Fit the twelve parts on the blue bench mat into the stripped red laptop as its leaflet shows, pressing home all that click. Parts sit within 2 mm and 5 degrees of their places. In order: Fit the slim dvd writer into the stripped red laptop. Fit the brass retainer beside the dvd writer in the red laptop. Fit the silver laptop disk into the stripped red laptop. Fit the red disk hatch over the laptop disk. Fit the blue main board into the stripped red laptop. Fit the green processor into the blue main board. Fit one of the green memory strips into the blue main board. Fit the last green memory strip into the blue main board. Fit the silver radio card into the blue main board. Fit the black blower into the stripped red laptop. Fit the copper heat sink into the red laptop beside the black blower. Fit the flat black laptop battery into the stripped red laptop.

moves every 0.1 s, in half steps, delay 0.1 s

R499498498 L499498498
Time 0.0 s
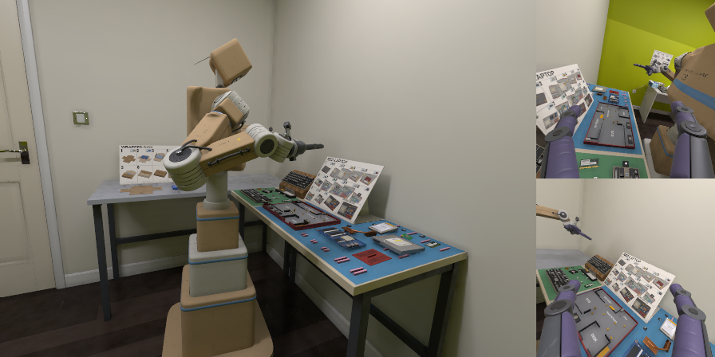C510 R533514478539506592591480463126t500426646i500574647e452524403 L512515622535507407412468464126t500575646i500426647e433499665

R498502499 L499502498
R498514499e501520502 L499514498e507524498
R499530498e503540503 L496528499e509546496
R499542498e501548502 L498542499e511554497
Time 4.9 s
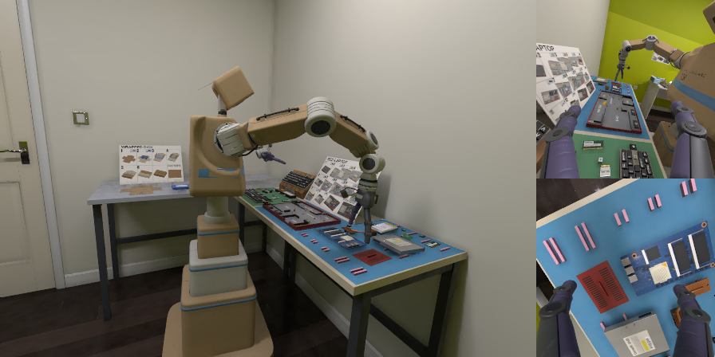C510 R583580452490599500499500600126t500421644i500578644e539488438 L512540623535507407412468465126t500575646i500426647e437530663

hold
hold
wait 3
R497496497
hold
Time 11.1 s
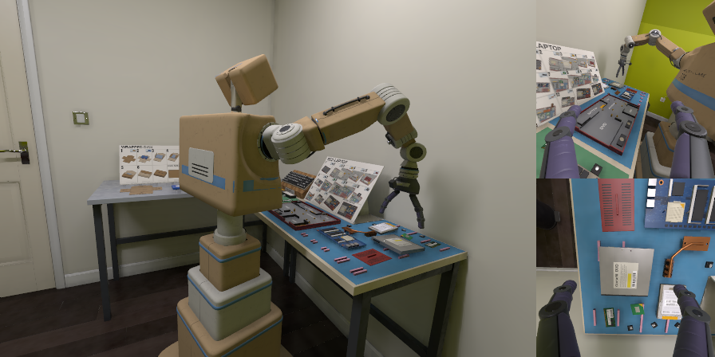C510 R622567461493600497458500591126t500421644i500578644e585477431 L492540590569507428433468433126t500575646i500426647e406530598

R450448476e488476457
R450472476e491486460
R462490480e496494476
R476498488e499498492
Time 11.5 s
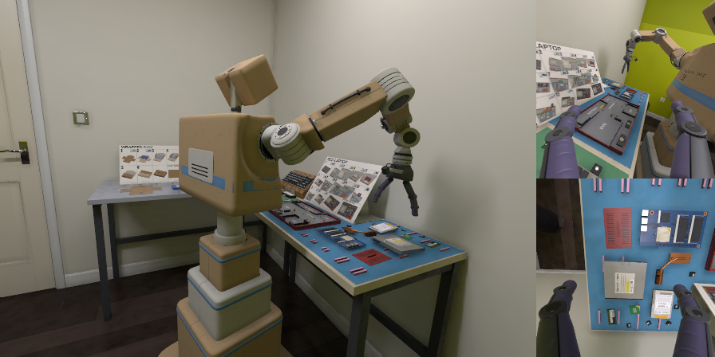C510 R612558456493600497458500591126t500421644i500578644e581470420 L492540590569507428433468433126t500575646i500426647e406530598

R488498493499500502500e502502501
R495498496
hold
hold
hold
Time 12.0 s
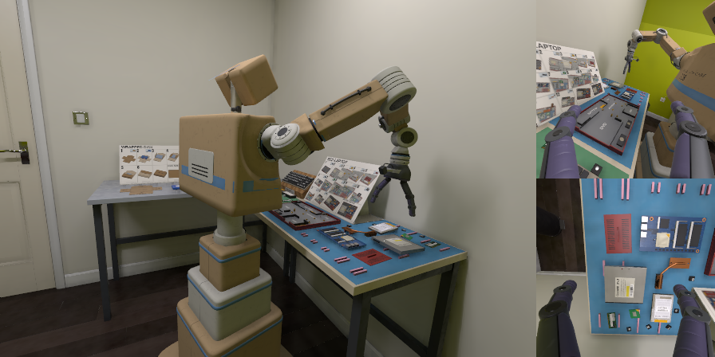C510 R610558455492600496458500591126t500421644i500578644e581470418 L492540590569507428433468433126t500575646i500426647e406530598

R501496496
R503492490
R507488482501502498500
R510482475501502496500
R515478466502502494500
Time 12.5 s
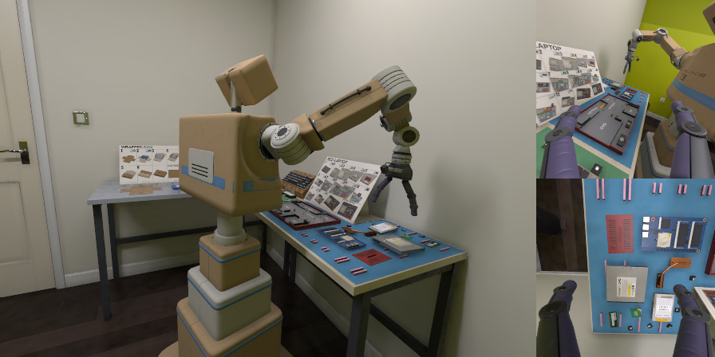C510 R611556454493600496458500591126t500421644i500578644e580470416 L492540590569507428433468433126t500575646i500426647e406530598

R518472458502504494500e486484476
R520470449502504494500e483482473
R518466443503504493500e479484465
R516466436503504492500e477488456
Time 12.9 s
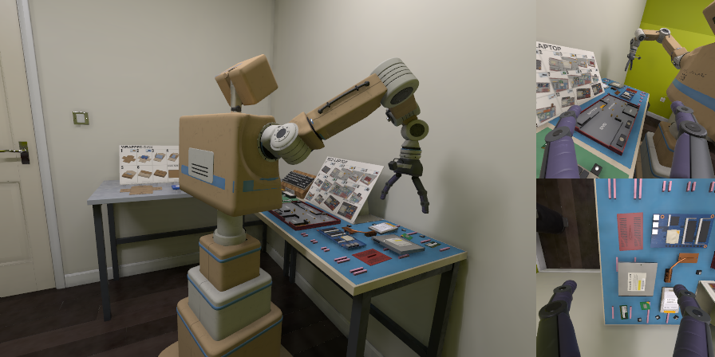C510 R615551445497600498460500592126t500421644i500578644e577467410 L492540590569507428433468433126t500575646i500426647e406530598

R512466430505506494500e475490452
R507472427508506493500e472492449
R504476424509504495500
R497482426509502495500
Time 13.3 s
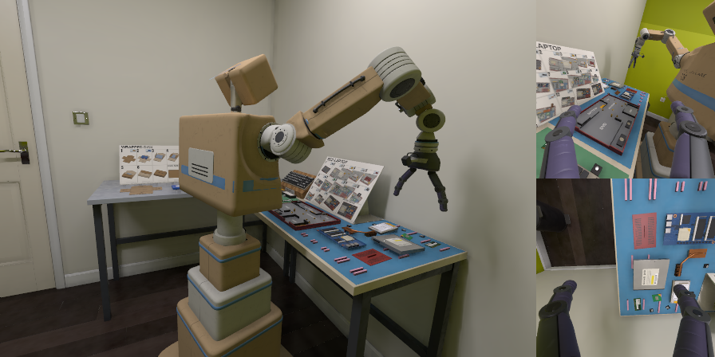C510 R618545431502600504464497593126t500421644i500578644e571465398 L492540590569507428433468433126t500575646i500426647e406530598

R491490428511502496500
R484498433513500500500e470516445
R481508441514498501500e470520448
R476518450517496501500
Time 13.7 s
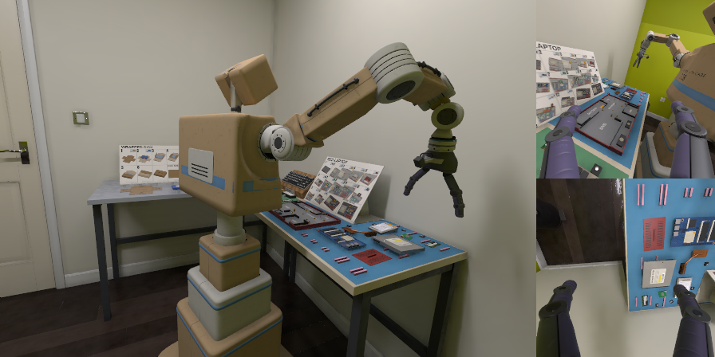C510 R617543416504599513464489593126t500421644i500578644e564468384 L492540590569507428433468433126t500575646i500426647e407530598

R473526463520492501500
R471532479522488502500
R468538495523484503500e490558461
R468540511523480503500e498566468
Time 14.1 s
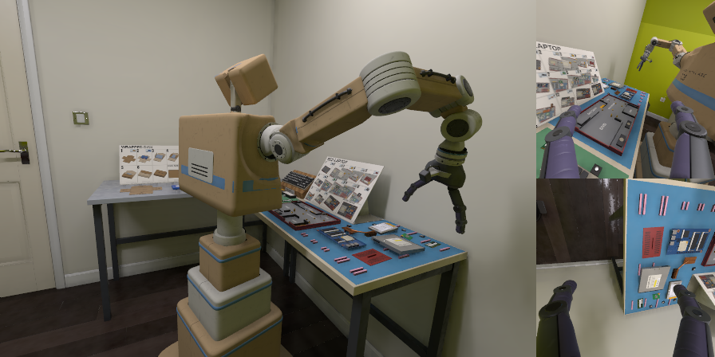C510 R612548408502596529459474588126t500421644i500578644e558477371 L492540590569507428433468433126t500575646i500426647e407530598

R470542525523476500500e502566476
R472538539524472499500e508562486
R473534550524468499500e517560495
R478536559518470499500e527564504
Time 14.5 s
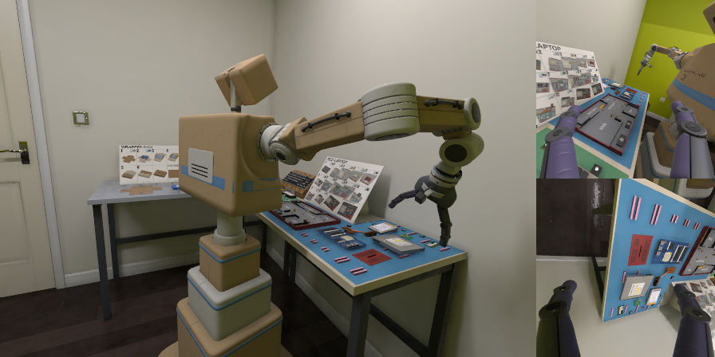C510 R606558413495589546445459573126t500421644i500578644e557491365 L492540590569507428433468433126t500575646i500426647e407530599

R489542565510480500500e537564517
R499542568500488503500e549554529
R505536571494488501500e553540542
R509524569490486497500e554526548
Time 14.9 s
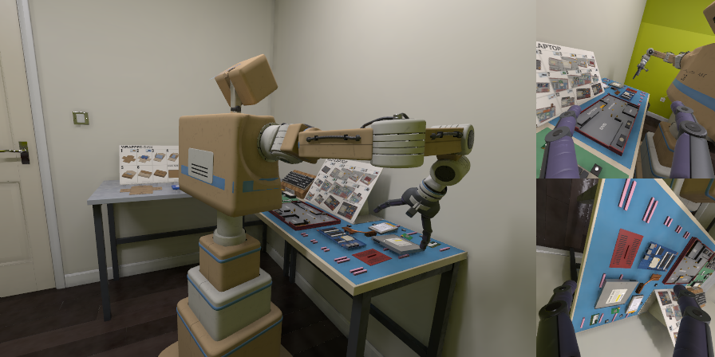C510 R603567427486585551434453559126t500421644i500578644e565504369 L492540590569507428433468433126t500575646i500426647e407530598

R514514565486486492500e553516552
R518502558484488488500e549498554 Le503498500
R515498558481490492500e547482563
R507496565479500504500e552474580
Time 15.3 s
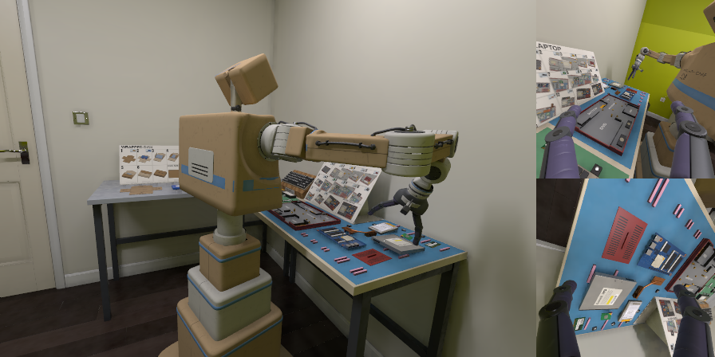C510 R607571441485590541426462556126t500421644i500578644e575507379 L492540590569507428433468433126t500575646i500426647e407529598

R496500563476510514500e549466586
R495498555475516516500e540458591
R502490540474518510500e528450586
R507482526473518504500e519450579
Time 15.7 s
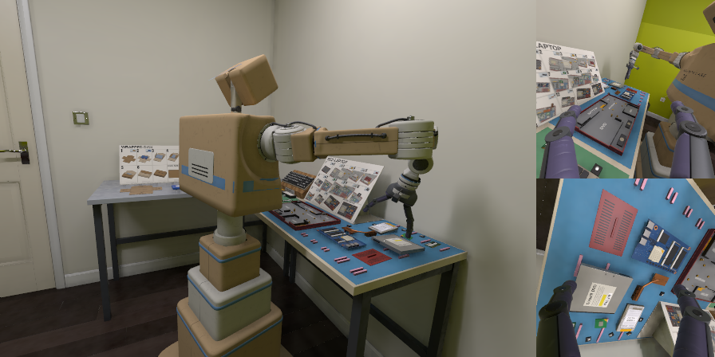C510 R607571454479594526432467566126t500421644i500578644e586500397 L492540590569507428433468433126t500575646i500426647e407530598

R513476516473520499500e511452576
R518474509474522494500e505454568
R522472505478520493500e498454560
R522468502480518489500e495456555
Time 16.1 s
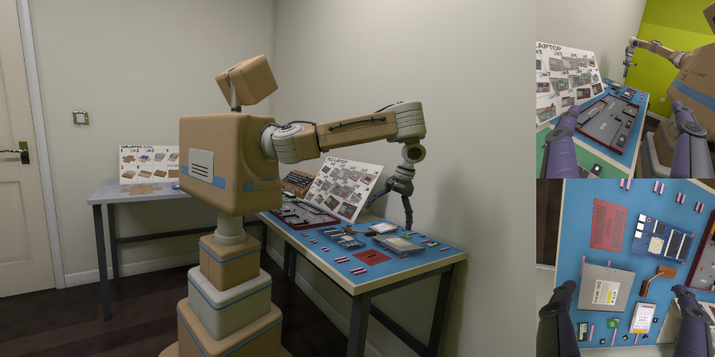C510 R610567458481598509443482580126t500421644i500578644e588489412 L492540590569507428433468433126t500575646i500426647e406530598

R521470499483518489500e492464545
R520470498487516490500e492468539
R515476497491512493500e493478531
R511482496492508494500e496486525
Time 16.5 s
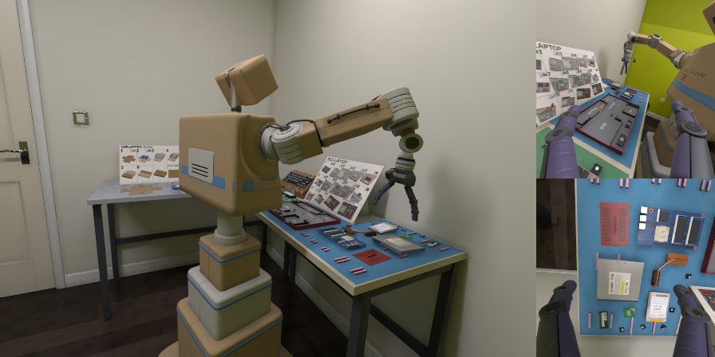C510 R615561459489599499454496589126t500421644i500578644e586481421 L492540590569507428433468433126t500575646i500426647e406530598

R505488497495504496500e496492517
hold
hold
hold
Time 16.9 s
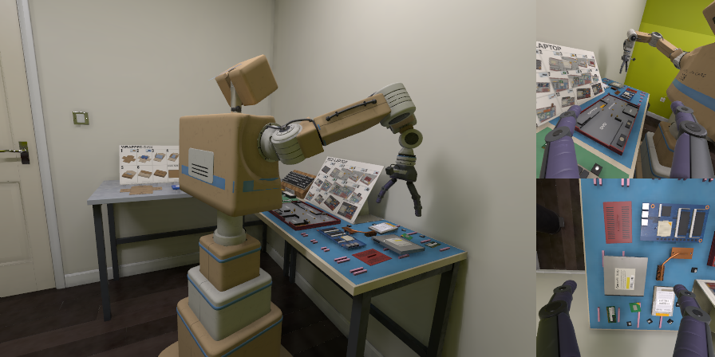C510 R617558459492600496458500591126t500421644i500578644e585479423 L492540590569507428433468433126t500575646i500426647e406530598

R501506498
R503518500
R507534503
R513550506
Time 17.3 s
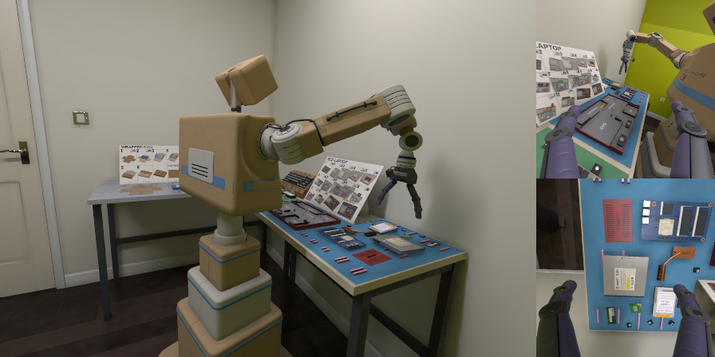C510 R618561459492600496457500590126t500421644i500578644e586480424 L492540590569507428433468433126t500575646i500426647e406530598

R518562507498502499500
R518566507
R515558507
R511544506
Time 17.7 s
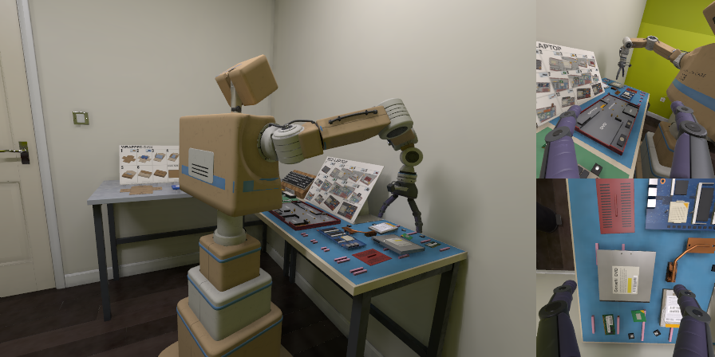C510 R622575461491599494458501591126t500421644i500578644e589488429 L492540590569507428433468433126t500575646i500426647e406530598

R508530503
R505518504
R502508501500500500500
R500502497
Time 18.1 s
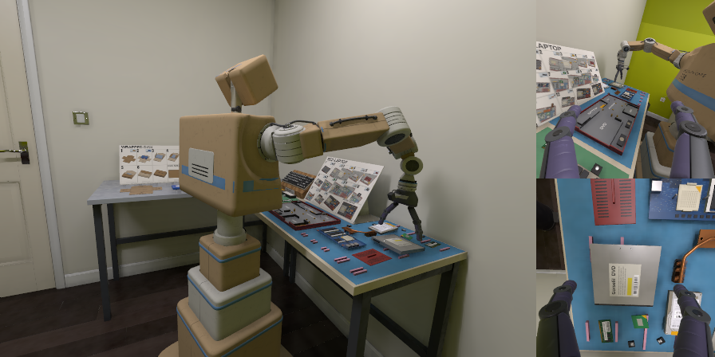C510 R624582462491599495458501591126t500421644i500578644e590493433 L492540590569507428433468433126t500575646i500426647e406530598

R498500496
hold
R497500498
R497500498
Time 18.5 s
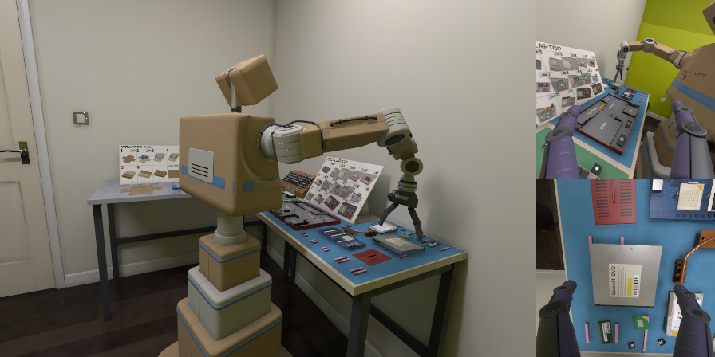C510 R624582462491599495458501591126t500421644i500578644e590493433 L492540590569507428433468433126t500575646i500426647e406530598

R498500496
hold
hold
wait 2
R498506496
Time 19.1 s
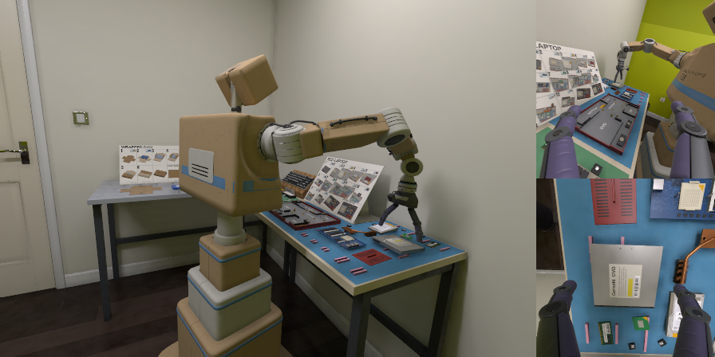C510 R624582462491599495458501591126t500421644i500578644e590493433 L492540590569507428433468433126t500575646i500426647e406530598

R498514496501500498500
R498524496
R500534497503498500500e506534502
R500536497e503540505
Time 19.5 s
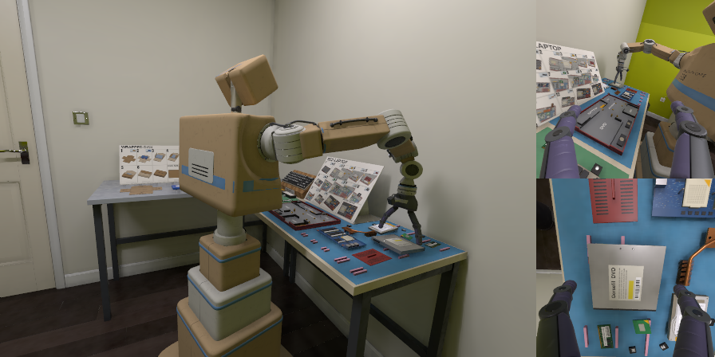C510 R624586462492600495458501591126t500421644i500578644e590495432 L492540590569507428433468433126t500575646i500426647e406530598

R498532496
R498520499
R497510500
hold
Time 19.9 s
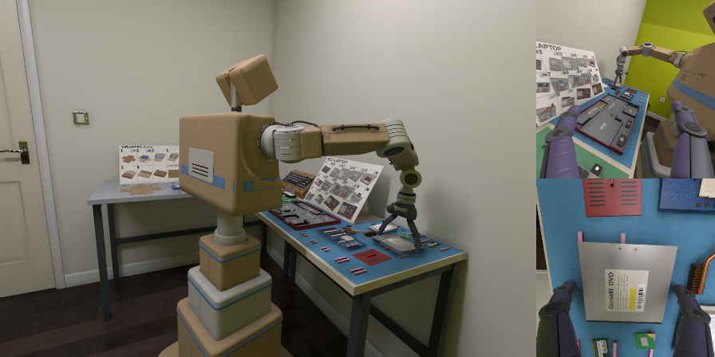C510 R624593462492600496457500591126t500421644i500578644e591501432 L492540590569507428433468433126t500575646i500426647e406530598

R497500498
hold
hold
Rt500507502i500495502
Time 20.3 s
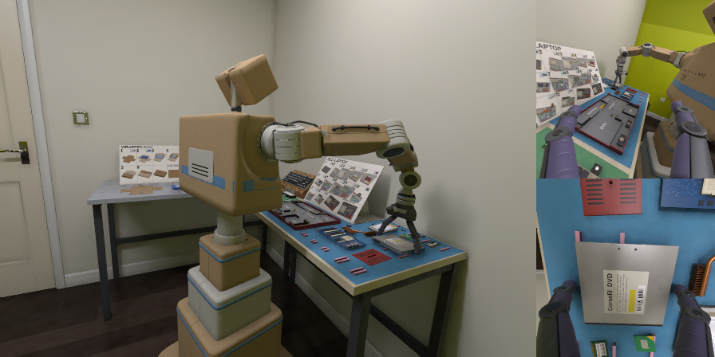C510 R624594462492600496458500591126t500421644i500578644e591502432 L492540590569507428433468433126t500575646i500426647e406530598

Rt500510502
Rt500509502
Rt500505501i500493501
Rt500498501
Rt500498500i500499500
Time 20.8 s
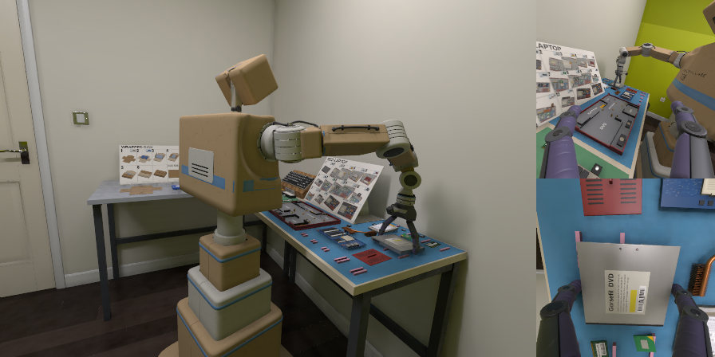C510 R624594462492600496458500591125t500431646i500572646e591502432 L492540590569507428433468433126t500575646i500426647e406530598

Rt500513503i500481505
Rt500529504i500459505
Rt500539503i500442500
hold
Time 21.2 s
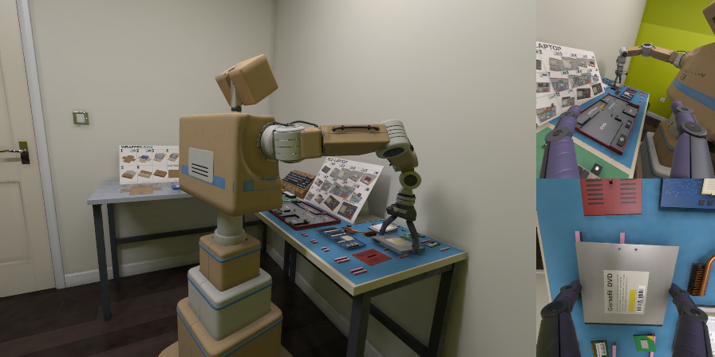C510 R624594462492600496458500591120t500432647i500568647e591502432 L492540590569507428433468433126t500575646i500426647e406530598

Rt500539502i500442498
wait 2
R497486498
R494472498500498500500
R484456508501490498500
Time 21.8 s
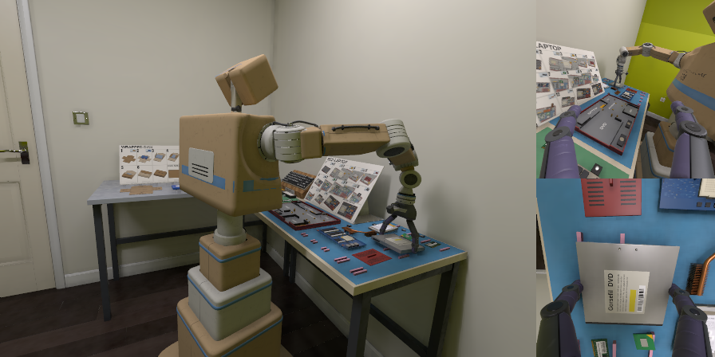C510 R624592462492600496457500590119t500432647i500568647e591501432 L492540590569507428433468433126t500575646i500426647e406530598

R465450521501478498500
R433458539503458500500
R408474554504442501500
R394486562504430501500
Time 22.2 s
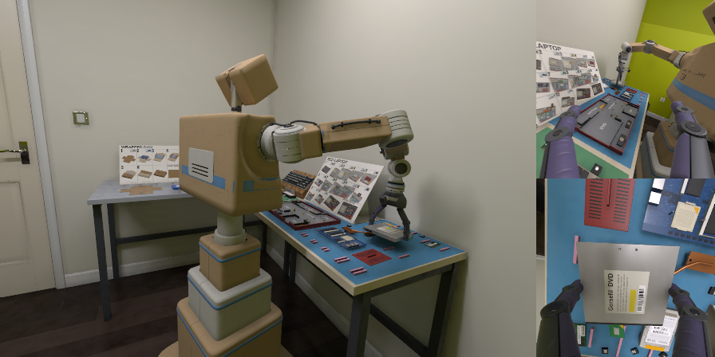C510 R614584468494600496438499578119t500432647i500568647e590495429 L492540590569507428433468433126t500575646i500426647e406530598

R392494565506426499500
R395496557506424499500e493484538
R396494553506422499500e489480545
R399496553504424501500
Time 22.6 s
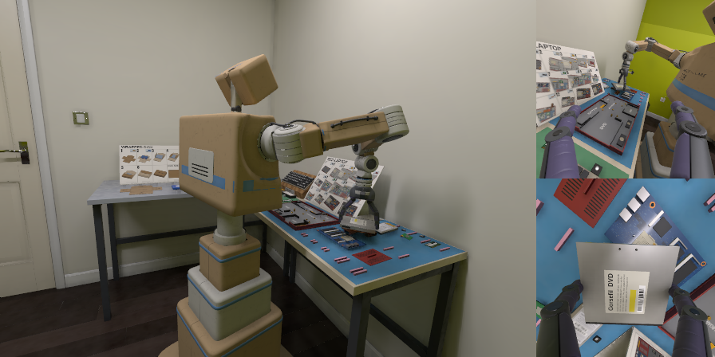C510 R592583481498600497406499533119t500432647i500568647e589491433 L492540590569507428433468433126t500575646i500426647e407530598

R397502559503422500500
R403502561503430500500
R413498558503442500500
R427496547503456500500
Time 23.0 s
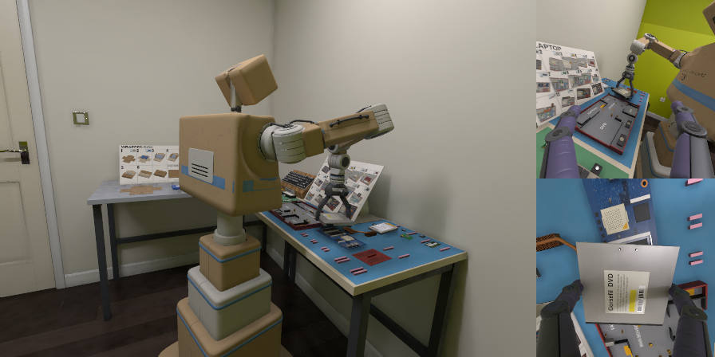C510 R571583494500600498402500479119t500432647i500568647e585489448 L492540590569507428433468433126t500575646i500426647e407530598

R440494534503468500500
R458494520502480501500e480492535
R473496512502490501500
R488496506
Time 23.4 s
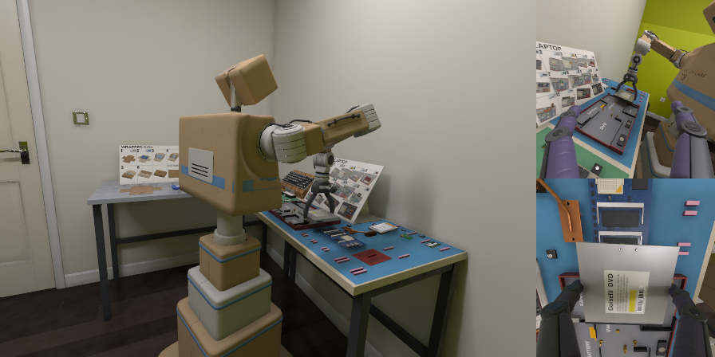C510 R559583501501600499409500459119t500432647i500568647e580488459 L492540590569507428433468433126t500575646i500426647e407530598

hold
R500496497500500500500
hold
hold
B502506500
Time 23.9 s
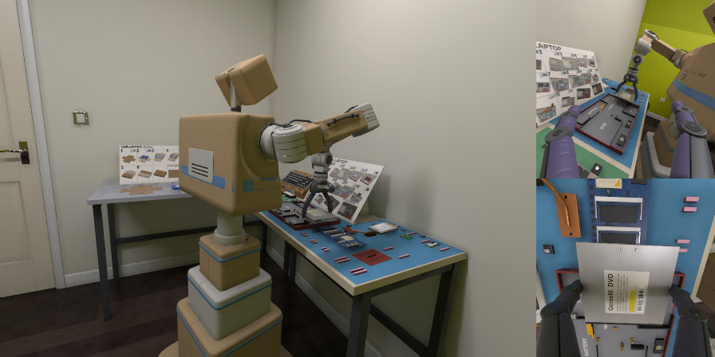C510 R558583502501600499409500458119t500432647i500568647e579487460 L492540590569507428433468433126t500575646i500426647e407530598

B504517500
B507529501
B510540501
B513549501
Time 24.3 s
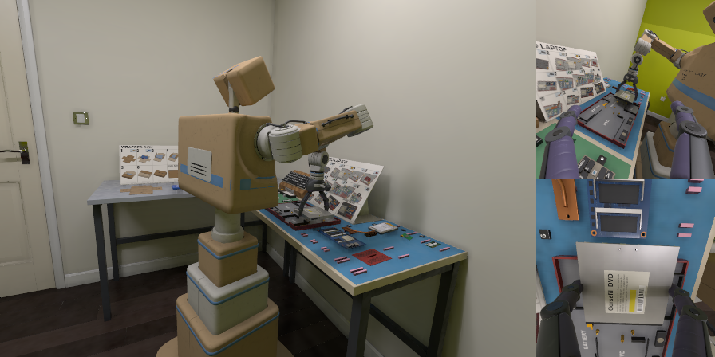C510 R555583510501600499409500458119t500432647i500568647e576487467 L488540598569507428433468433126t500575646i500426647e403530605

B515557501
B515560501
B515562501
B515561501
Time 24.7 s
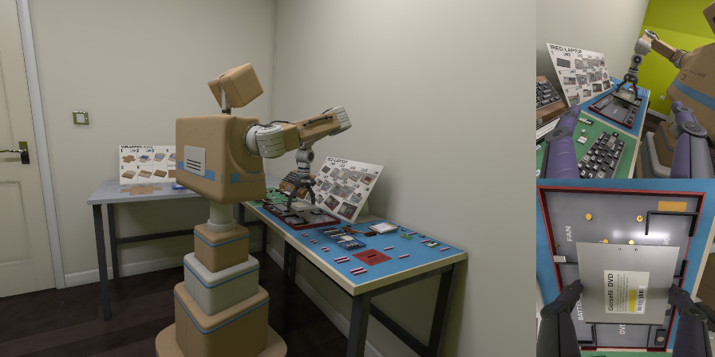C510 R543583533501600499409500458119t500432647i500568647e566487489 L476541621569507428433468433126t500575646i500426647e392530626

B515557501
B513550501
B510541500
B508531500
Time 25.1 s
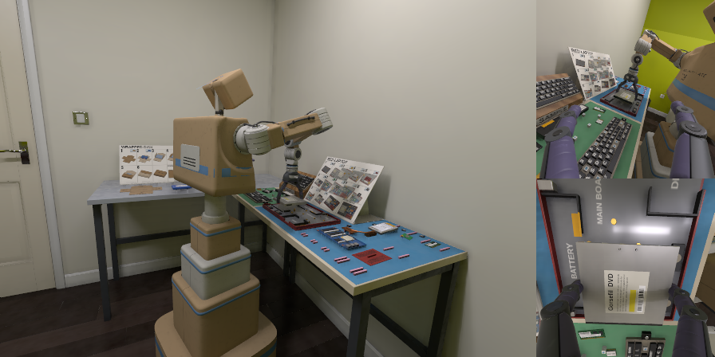C510 R532583555501600499410500457119t500432647i500568647e555487511 L465541644569507428433468433126t500575646i500426647e381530648

B505519500
hold
R501498496
hold
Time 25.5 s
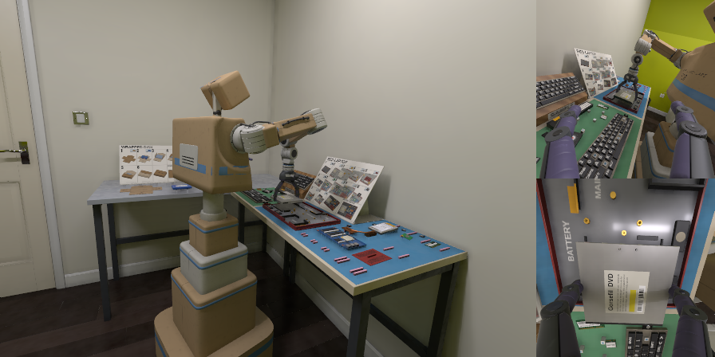C510 R529583561501600499410500457119t500432647i500568647e551487519 L462540649569507428433468433126t500575646i500426647e377530657

hold
hold
hold
hold
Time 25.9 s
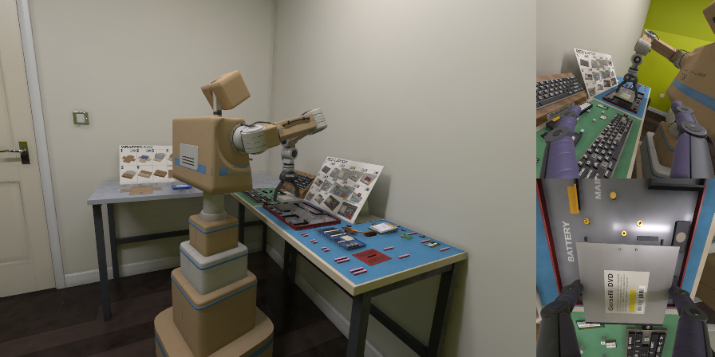C510 R529583561501600499410500457119t500432647i500568647e551487520 L462541649569507428433468433126t500575646i500426647e377530657

R504502495
R507506495
R505506494
R502506494
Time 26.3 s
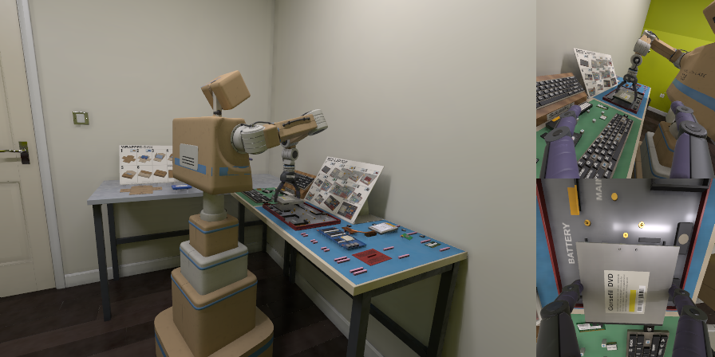C510 R531584561501600499409500457119t500432647i500568647e551488519 L462540649569507428433468433126t500575646i500426647e377530657

R501508496
R501508496
R499508494
R498508496
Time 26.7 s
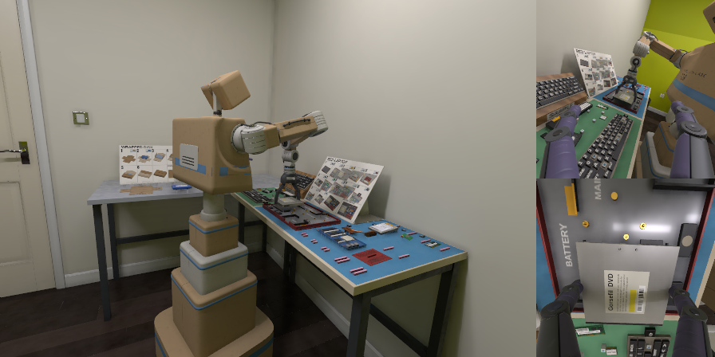C510 R531586560501600499410500457119t500432647i500568647e551490519 L462540649569507428433468433126t500575646i500426647e377530657

R500506497
R500504497
R500502497
hold
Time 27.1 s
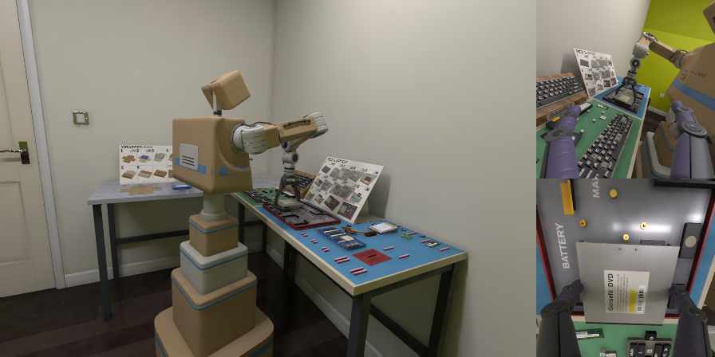C510 R531588560501600499410500457119t500432647i500568647e552491519 L462540649569507428433468433126t500575646i500426647e377530657

R500498500
hold
hold
hold
R500500497
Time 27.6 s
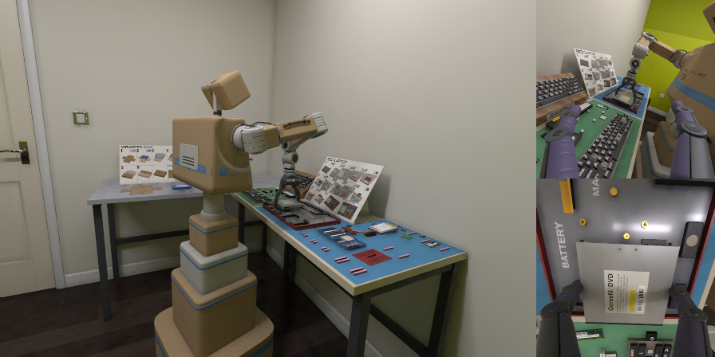C510 R531588560501600499410500457119t500432647i500568647e552491520 L462540649569507428433468433126t500575646i500426647e377530657

R501504498
R502508501503498500500
R500508500
R498508499
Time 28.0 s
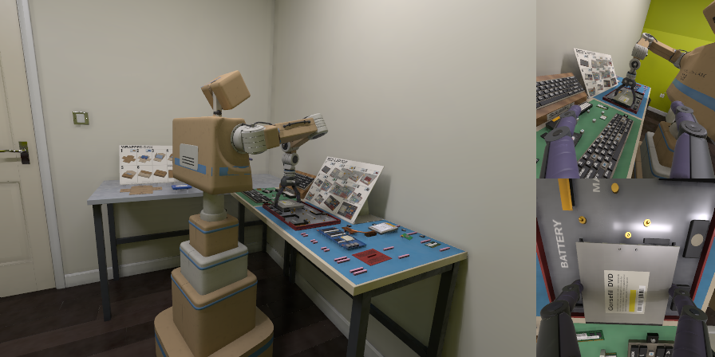C510 R531590561501600500410501457119t500432647i500568647e552492520 L462540649569507428433468433126t500575646i500426647e377530657

R497506497
R500496497
hold
hold
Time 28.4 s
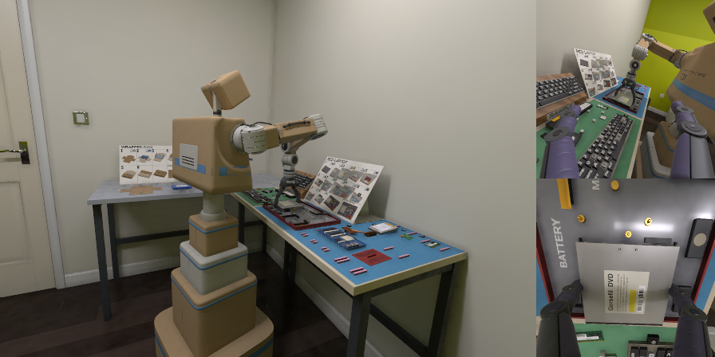C510 R531590561501600501410502457119t500432647i500568647e552493520 L462540649569507428433468433126t500575646i500426647e377530657

hold
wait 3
R498498496499500502500
hold
R499498494499500502500
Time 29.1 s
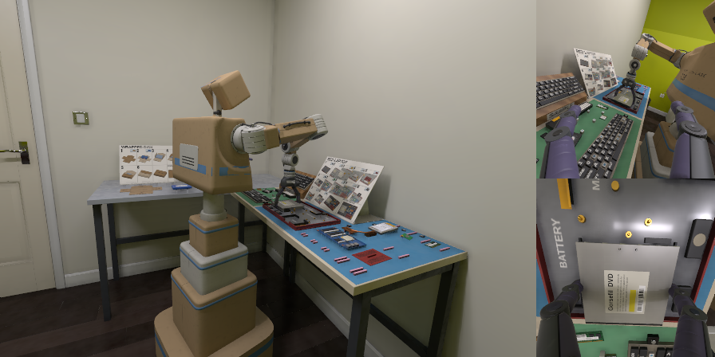C510 R531590561501600500410501457119t500432647i500568647e552493520 L462540649569507428433468433126t500575646i500426647e377530657

hold
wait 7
R500496497
R500494497
R501494496i500443499
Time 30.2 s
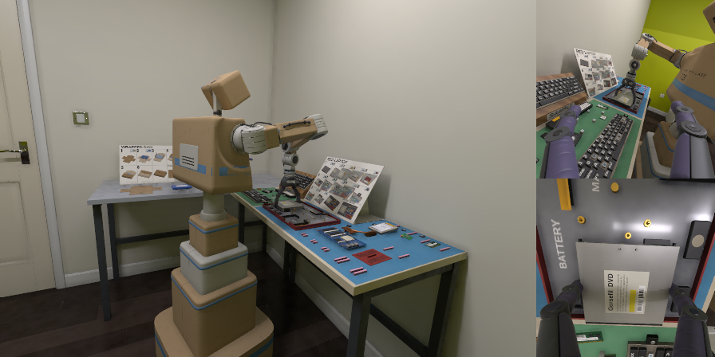C510 R531590561501600500410500457119t500432647i500568647e552493520 L462540649569507428433468433126t500575646i500426647e377530657

R500496497500502503500
R500498497
R500504497
R500506497
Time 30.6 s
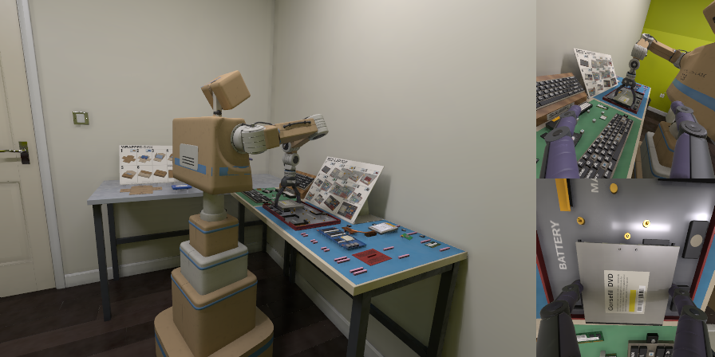C510 R531590560499600500410499457119t500432647i500568647e552493519 L462540649569507428433468433126t500575646i500426647e377530657

R500496497
hold
hold
hold
